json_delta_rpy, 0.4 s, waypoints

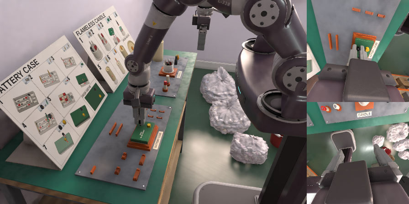R 276 -308 999, 0 0 -100, 0 -100 0, 94. L 459 92 862, 0 0 -100, -100 7 0, 11. Camera 295 755 1418, 14 -81 -58, -98 -18 0

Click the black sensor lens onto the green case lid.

{"right": {"position": {"x": -0.4, "y": -0.4, "z": 0.0}, "rotation": {"roll": 0.0, "pitch": 0.0, "yaw": -0.1}}, "left": {"position": {"x": -1.2, "y": 1.2, "z": -0.9}, "rotation": {"roll": 0.0, "pitch": -0.3, "yaw": 0.0}, "grip": 0.00}}
